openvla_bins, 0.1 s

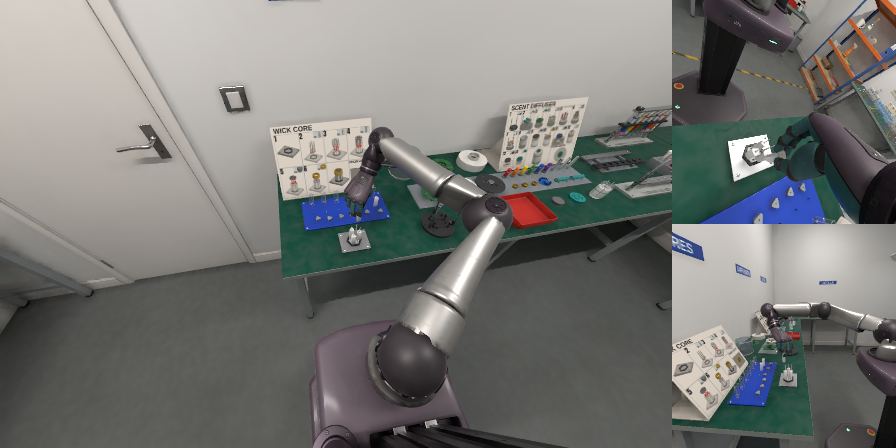R 80 -43 780, -3 60 80, -54 66 -52, 5, tips 14 36 125, 24 55 125, 6 57 125, -10 41 61, -21 40 55. Base. Head -9 52. Camera 1517, 0 -62 -79

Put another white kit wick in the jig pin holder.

129 133 125 128 123 123 0 128 128 128 128 128 128 128 128 128 128 128 128 128 128 128 128 128 128 128 128
